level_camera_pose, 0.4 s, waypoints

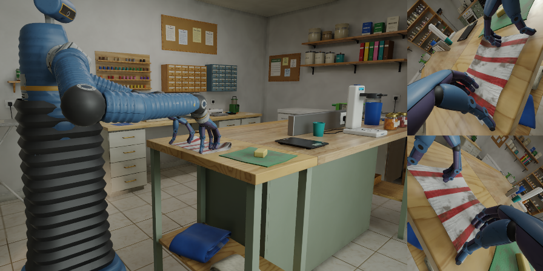R 12 283 1255, 1 100 1, 54 -2 84, 74, tips 15 -3 142, 23 86 142, 6 86 142, -11 86 138. L -121 281 1416, 0 100 0, -97 0 -25, 79, tips 16 5 142, 23 -89 142, 6 -89 142, -11 -90 138. Camera 1210, 0 17 98, 100 0 0
R503571564501600501554498584074t500500500i500500500m500500500r500500500 L470570604500600500403500475079t500500500i500500500m500500500r500500500

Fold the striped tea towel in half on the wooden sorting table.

R504568568498600496555504584065t500509502i500495500m500497499r500494500 L473569605495600499404495473070t500491502i500505500m500503500r500505500
